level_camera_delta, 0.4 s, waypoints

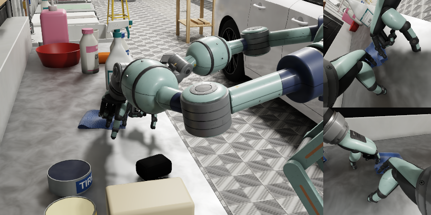R -74 502 1120, -13 83 -54, -95 5 31, 53, tips 15 0 124, 15 93 125, 7 44 74, -10 40 66. L -153 500 1080, -24 96 -14, 31 -6 -95, 53, tips 15 0 124, 16 -93 125, 6 -44 74, -10 -40 66. Camera 1419, 0 37 93, 100 1 0

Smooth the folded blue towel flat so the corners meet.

R500504500500500498499t500500500i499498501m500499499r500500500 L486503491499500499499t500499500i501501501r500500500
